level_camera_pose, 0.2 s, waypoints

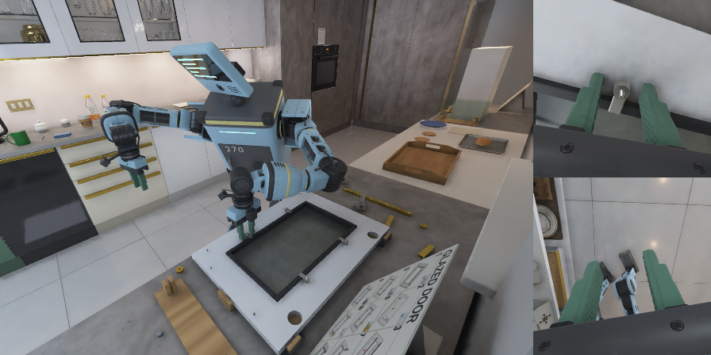R -521 447 816, 0 100 0, -85 0 53, 40. L -98 556 638, -1 100 -1, 68 1 73, 36. Base. Camera 610, -2 47 88, 100 5 0
R370612454500600500415500553040 L476639410499600499568501573036 B500500500

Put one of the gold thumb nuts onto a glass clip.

L476634409499600500569501572036
